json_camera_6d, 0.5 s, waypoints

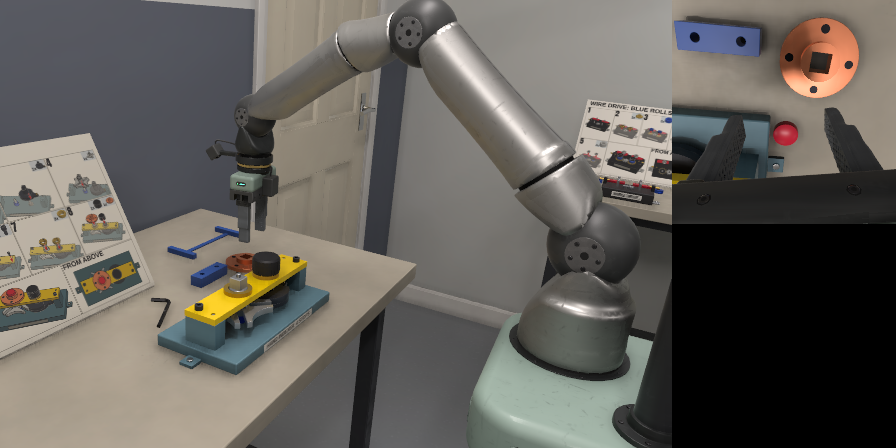R -163 12 1154, -7 94 33, 29 -29 91, 63. Camera 1360, 8 -94 -33
{"arm": {"position": [-0.163, 0.012, 1.154], "rotation": [-0.955, -0.158, 0.253, 0.290, -0.294, 0.911], "gripper": 0.063}}

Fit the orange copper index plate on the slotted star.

{"arm": {"position": [-0.181, 0.043, 1.213], "rotation": [-0.872, -0.224, 0.434, 0.483, -0.251, 0.839], "gripper": 0.063}}
